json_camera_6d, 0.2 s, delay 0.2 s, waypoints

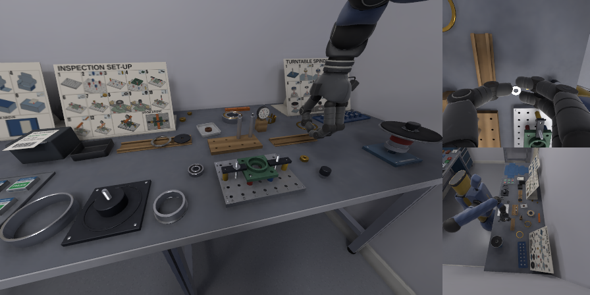R 299 -49 482, 1 83 56, 16 55 -82, 7, tips 0 -18 159, 15 8 159, -15 17 161. Base. Head -3 34. Camera 318, 0 -83 -56
{"arm": {"position": [0.299, -0.049, 0.482], "rotation": [0.988, -0.100, 0.121, 0.156, 0.555, -0.817], "gripper": 0.007, "thumb": [0.000, -0.018, 0.159], "index": [0.015, 0.008, 0.159], "middle": [-0.015, 0.017, 0.161]}, "base": [0.000, 0.000, 0.000], "head": [-0.053, 0.594]}

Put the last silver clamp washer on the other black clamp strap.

{"arm": {"position": [0.272, -0.041, 0.464], "rotation": [0.991, -0.074, 0.112, 0.134, 0.556, -0.820], "gripper": 0.000, "thumb": [0.000, -0.014, 0.157], "index": [0.015, 0.008, 0.159], "middle": [-0.015, 0.012, 0.159]}, "base": [0.000, 0.000, 0.000], "head": [-0.053, 0.594]}
